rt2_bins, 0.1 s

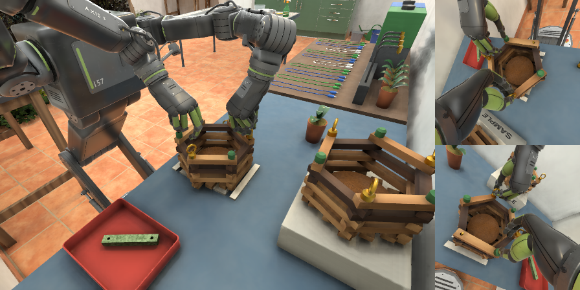R 408 -25 148, -1 0 -100, 100 1 -1, 34, tips 15 22 124, 24 71 126, 7 72 126, -10 40 66, -21 39 60. L 543 70 151, 19 27 -94, 54 77 33, 1, tips 15 -39 124, 24 -54 125, 6 -55 125, -10 -42 56, -22 -42 50. Base. Camera 758 -379 482, -45 64 -62, 83 56 -3

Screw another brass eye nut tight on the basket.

0 128 128 128 128 128 128 164 128 128 128 128 128 128 128 128 128 128 128 128 128 128 128 128 128 128 128 128 128 255 128 133 130 129 126 129 128 125 129 128 129 128 128 128 128 128 128 128
